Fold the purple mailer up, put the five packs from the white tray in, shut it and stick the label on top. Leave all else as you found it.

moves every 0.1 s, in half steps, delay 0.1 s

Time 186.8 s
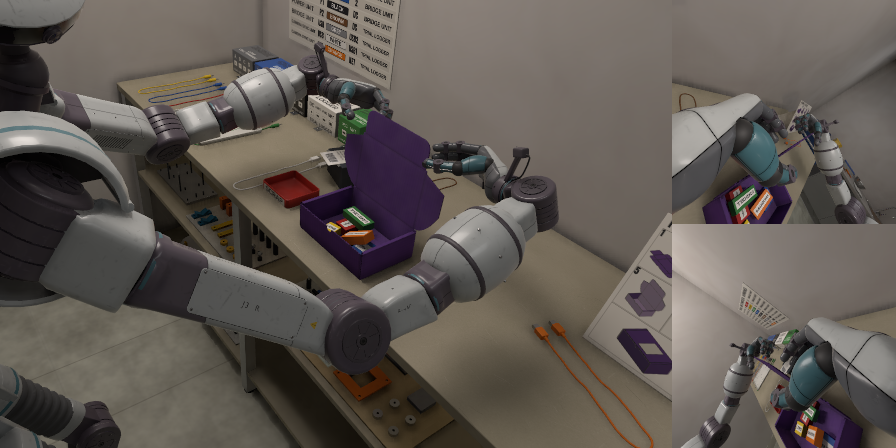C535 R566644518409513539540508591055t521520653i529596655m506596654e516666409 L528644571509512401401492490055t521480654i530404655m506404654e402662565

hold
hold
hold
R491500508t500504500i501496500m500497500 L504500491t500496500i500505500m500503500
R483500518t500505500i501494500m500495500 L510500480502500498500t500494500i500506500m500505500
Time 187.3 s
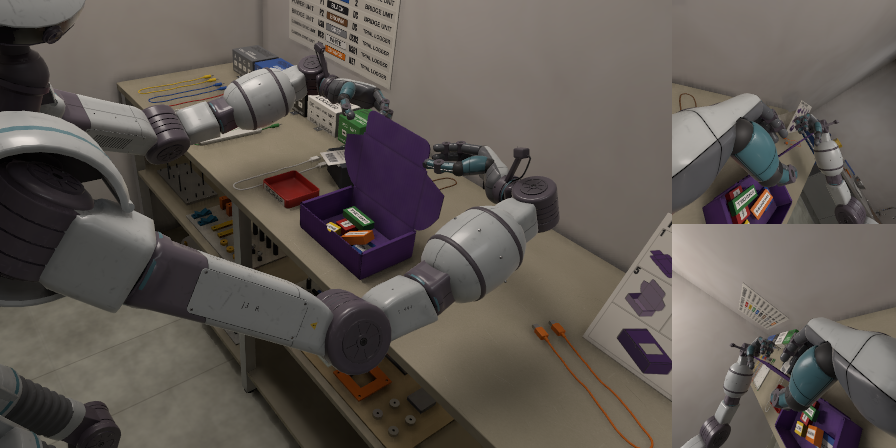C535 R566644518409513539540508591055t521520653i529596655m506596654e516666409 L528644571509512401401492490055t521480654i530405655m506404654e402662565

R475500527502500498500t500505500i500494500 L518500468i500507500
R472498532t500504500i500494500m500495500 L521500463502500498500t500495500i500507500m500505500
R471498530502500498500t500504500i500494500m500495500 L522500465t500495500i500507500m500505500e505504493
R476500523i500494500 L517500472i500507500m500505500
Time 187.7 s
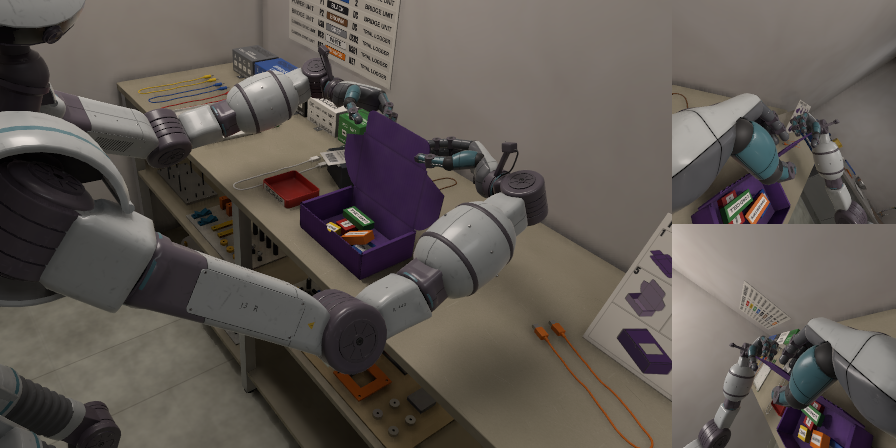C535 R561644524409513539540507591043t522526653i530588655m506590654e515668411 L532644565509513401401493490041t521474654i530413655m506410654e404664563

R488500512t500504500i500494500m500496500 L509498484t500495500i500507500m500505500
Rt500504500i500494500m500496500 Lt500495499i500507499m500505500
Rt500504500i500494500m500496500 Lt500495499i500507499m500505500
Rt500504500i500494500m500496500 Lt500495500i500506500m500505500
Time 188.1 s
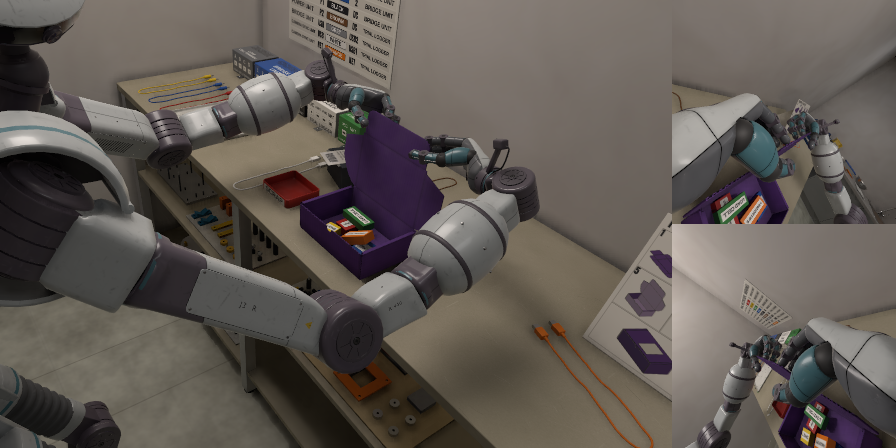C535 R559644526409514539541506591032t522530653i530581655m506585654e514669412 L533644562509513401401493490028t521468653i530422655m506416654e404664563

Rt500505500i500493499m500496500 Li500504500m500505500
R500500500502500498500t500505500i500493499m500496500 L500500502502500498500t500497500i500505500m500505500
R500500500508500488500t500505500i500494500m500496500 L500500500508500488500t500495500i500506500m500505500
R498498500516500479500t499505500i500495500m500496500 L498498500516500479500t500495500m500505500
